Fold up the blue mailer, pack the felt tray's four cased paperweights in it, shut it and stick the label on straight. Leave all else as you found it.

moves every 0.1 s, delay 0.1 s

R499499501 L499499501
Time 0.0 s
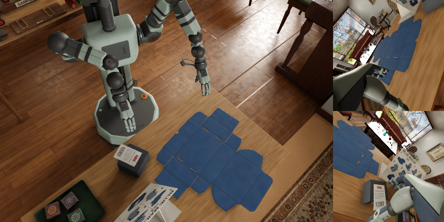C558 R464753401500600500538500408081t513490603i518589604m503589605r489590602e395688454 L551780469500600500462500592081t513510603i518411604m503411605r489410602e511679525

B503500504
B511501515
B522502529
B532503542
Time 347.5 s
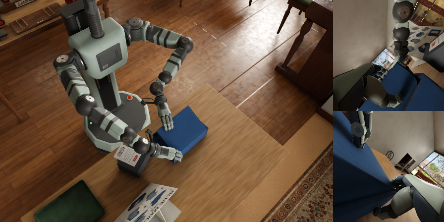C558 R513796378527595515595477479057t513504604i518575605m504574605r490574602e417737411 L504781408521575437476566571051t513492604i518428605m503429605r490429602e530748516

L500501499506501502500
L501502499511501503500t497499501i500502501
L501502500513501504500i499502501
L501503500514500504500i499503501
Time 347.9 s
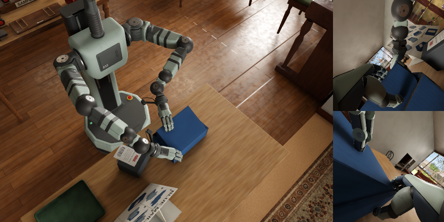C558 R513796378527595515595477479057t513504604i518574605m504574605r490574602e417737411 L505781408518580443475560576052t513493604i518427605m503429605r490429602e529747515

L501501501516500505500t499498500r500501500e493493484
L499500502517500505500t500492499i500505500m500502500r500504500
Ri500496500 L497503504516500505500t501493499r500505500
L496505505513500504500i500505500m500503500
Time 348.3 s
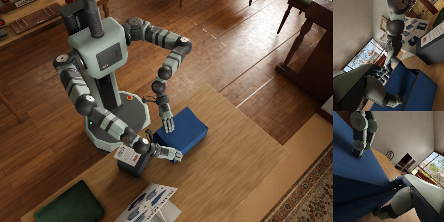C558 R513796378527595515595477479057t513504604i518574605m504574605r490574602e417737411 L505782409512592462472540587051t512492605i518428606m503429605r490430602e526743509

L497503504507500502500t500504500i500501500m500500501r500497500
Ri500498500 Lm500499500
Ri500499500 L499499501501500500500m500499500
hold
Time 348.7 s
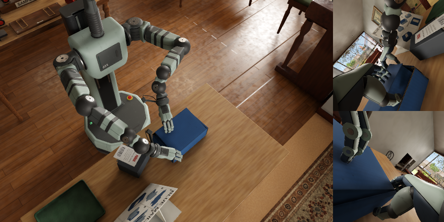C558 R513796378527595515595477480056t513504604i518572605m504574605r490574602e417737411 L504784410508596473471528591049t512491604i518429605m503429605r490430602e524741506

Ri501500500
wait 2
Ri500501500
L498500500
Ri500501501
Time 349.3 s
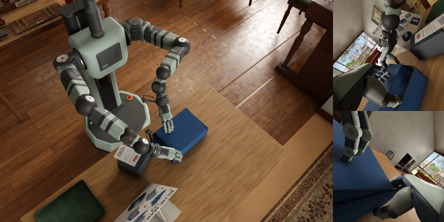C558 R513796378527595515595477480057t513504604i518573605m504574605r490574602e417737411 L504784410508596474471527592051t512492604i518429605m503428605r490429602e524740506

hold
Ri499500500
Ri500500499
L499502502
L497506503501500500500
L497510504502500500500m500501500
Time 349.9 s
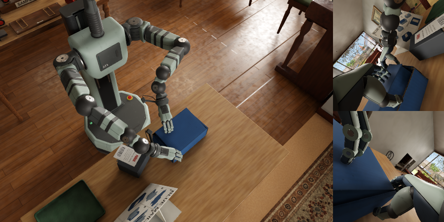C558 R513796378527595515595477480057t513504604i518574605m504574605r490574602e417737411 L503784410508596474471528591052t512492604i517428605m503428605r490429602e524741506

L497511503
L497510503
L498509502m500503500
L499507502
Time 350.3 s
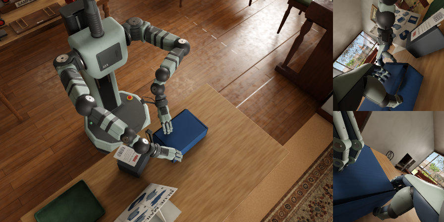C558 R513796378527595515595477480057t513504604i518574605m504574605r490574602e417737411 L502788411509596475470526592052t512492604i518429605m503427605r490429602e524742505

L499505502
Lm501504500
L499502501
hold
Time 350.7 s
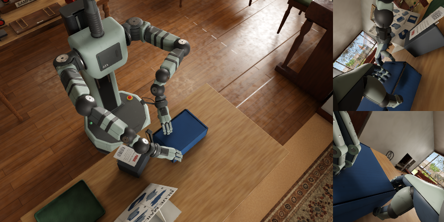C558 R513796378527595515595477480057t513504604i518574605m504574605r490574602e417737411 L502790411509596475470526592051t512493604i518429605m503427605r490429602e524743506

hold
Lm500503500
Ri500501500
Rt500496501i500504501m500503501r500495500
Rt500491500i501508501m501508501r500475491
Rt500488499i502512499m501512500r501461471
Rt500489498m502512499r502468458
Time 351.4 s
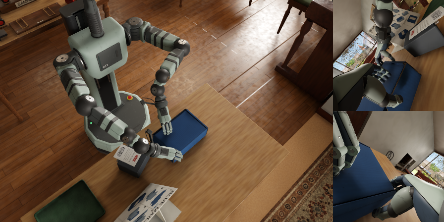C558 R513796378527595515595477480066t512500605i518579606m504577606r490565600e417737411 L502790411509596475470526592051t512493604i518429605m504429605r490429602e524743506

Ri501506498m501508499r502484464
Ri500503499
Rr500500494
hold
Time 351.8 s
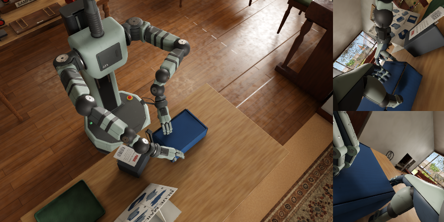C558 R513796378527595515595477480081t512490603i520589604m505589605r492533557e417737411 L502790411509596475471526592050t512493604i518429605m504430605r490429602e524743506

R499498501 L500500501m499501501
R499488497 L499490502
R499475493 L499478503e499492498
R495468493499500497500 L499473503500502501500m500499500
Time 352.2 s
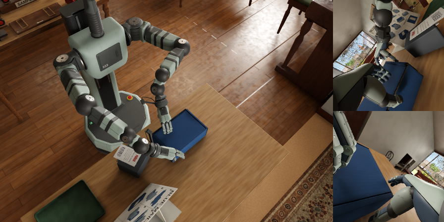C558 R513792376527595515595476479081t512489603i520589604m505589605r491533556e417736411 L502787411508597475471526592050t512493604i518429605m503431606r490429602e524742506

R488467496498500494500 L501477503500504500500
R480469497498501493500 L505480502501506500500m501498499
R476473497499501493500e466489488 L508483502501508500500
R483483498499500495500 L507488502500506500500
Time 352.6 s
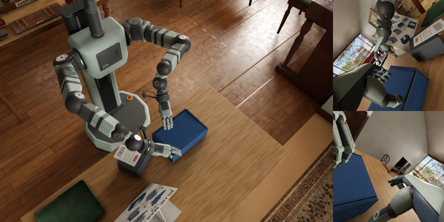C558 R507779374535593512593468479081t512489603i520589604m505589605r491533556e409728408 L504778412506597476477525594051t512493604i518429605m503429605r490429602e525738507

R493494500 L503495502
hold
hold
hold
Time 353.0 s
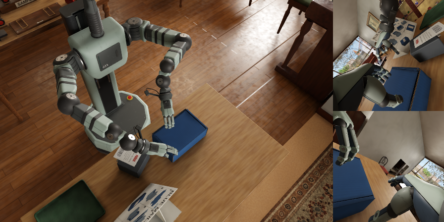C558 R505776373537592512592465480081t512489603i520589604m505589605r491533556e403727406 L505776412505597476481525595051t512493604i518429605m504429605r490429602e526737509

hold
hold
L500500502
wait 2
L499500501
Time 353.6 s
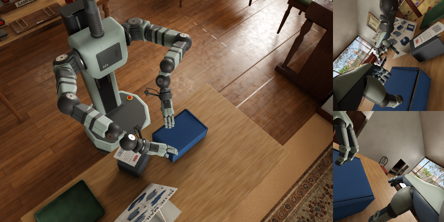C558 R505776373537592512592465480081t512489603i520589604m505589605r491533556e403727406 L505776413505597476481525595051t512493604i518429605m504429605r490429602e526737510

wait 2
R487497500499501495500t500509501i500492501m500496500 L508493503501505500500
R475494499498501490500t500512501i500488501m500493500 L518486505501509500500
R467493499497501488500t500514501i500487501m500490500 L524484507501510500500
R464494502497501488500t500512500i500489500m500489500 L529486508501511500500
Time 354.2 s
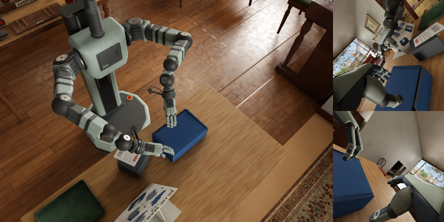C558 R500775373544589510589459479075t513497604i520582605m505586605r491533556e394727404 L509774413504597476487524596051t512493604i518429605m504429605r490429602e527736512

R461495503498501488500t500511500i500489500m500489500 L535489508501511500500
R460496505498501488500t500511500i500489500m500489500 L538491508501510500500e503500507
R459497506497501487500t500506500i500495500m500489500 L538493507501509501500
R458498507497501487500t500504500i500496500m500495500 L536495507501508501500
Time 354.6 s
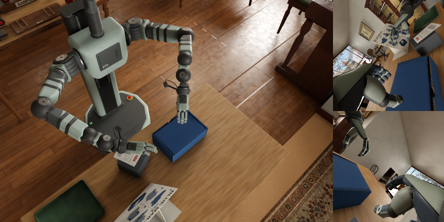C558 R484773374560580505579442480047t512511604i520568605m505572605r491533556e373730402 L523769416500598478503522597051t512493604i518429605m504429605r490429602e530734518

R457499508497501487500t500502500m500495500 L531496507501507500500
R458500509497501487500t500502500m500499500 L524498505500505499500
R458503511497501486500t501509499i500495500m500496499r500500498 L513499503
R457506513497501486500t500499500i501500500m500499500r500500499
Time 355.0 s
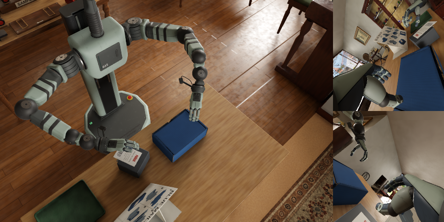C558 R466772377574567500566427482037t512515604i520564605m505565605r491533556e352738406 L537767418497598479513521597051t512493604i518429605m504429605r490429602e529732518

R455509514497501486500t500506499i500497499m500496499
R455512515497501486500t500497500i500502500m500500501r500500501
R460514515497501486500
R468516513497501487500
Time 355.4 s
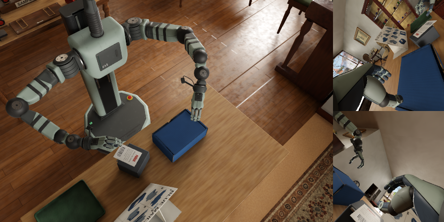C558 R447775382587550496549414484030t513519604i520561605m505562605r491533555e338746414 L538767419498598479513521597051t512493604i518429605m504429605r490429602e529732517

R478517509498501488500t500498501
R487517506498501489500
R496517503498500490500
R502518501498500492500e527523487
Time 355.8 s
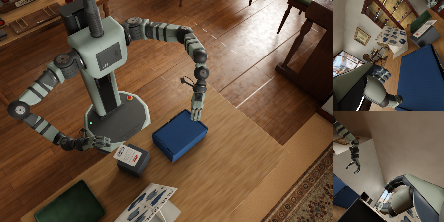C558 R437782386594533492532406487036t513515605i520563605m505563606r491534556e339751413 L538767418498598479513521597051t512493604i518429605m504429605r490429602e529732517

R506518500498501494500 L500499502
R506515499499501495500e518524496 L500499502
R504508500
hold
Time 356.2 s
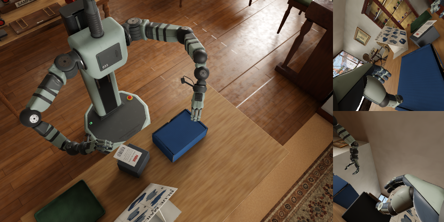C558 R439790385597524491523403489036t513515605i520563605m505563606r491534556e349761409 L538767418498598479513521597051t512493604i518429605m504429605r490429602e529732517

hold
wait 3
L500500501
hold
hold
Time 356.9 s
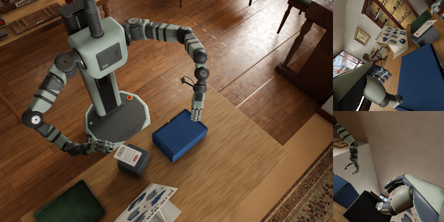C558 R439791385597523491522403489036t513515605i520563605m505563606r491534556e350762409 L538768418498598479513521597051t512493604i518429605m504429605r490429602e529732517

hold
R505499499
R509499496
R511499495e507507499
R512500495500499499500
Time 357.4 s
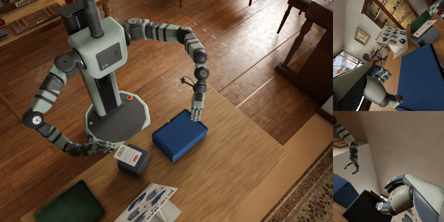C558 R441791384597523491522403489036t513515605i520563605m505563606r491534556e351762409 L538768418498598479513521597051t512493604i518429605m504429605r490429602e529732517

R511500496
R511499496e507506499
R510499497
R507500498
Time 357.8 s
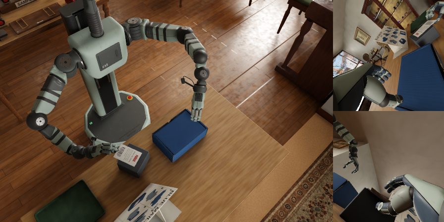C558 R446791382597522492521403489036t513515605i520563605m505563606r491534556e354765408 L538768418498598479513521597051t512493604i518429605m504429605r490429602e529732517

R504500499
hold
hold
hold
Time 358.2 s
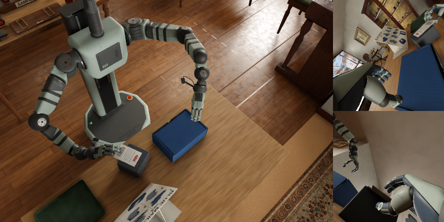C558 R448791381597522492521403489036t513515605i520563605m505563606r491534556e356766408 L538768418498598479513521597051t512493604i518429605m504429605r490429602e529732517

Rt500505500i500497501m500496500
Rt500506500i500495501m500494500
Rt500506500i500495500m500494500
Rt500506500i500493500m500494500
Rt500505500i500493500m500494500
